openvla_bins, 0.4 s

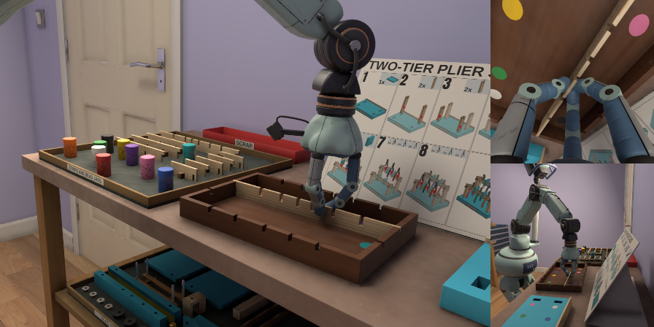R 128 68 710, -7 97 24, 63 -15 76, 0, tips 0 -11 147, 5 4 145, -5 4 145. Base. Camera 280, 4 -96 -26

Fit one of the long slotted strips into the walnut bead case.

128 129 128 128 128 128 55 128 104 137 153 143 142 102 143 141 128 128 128
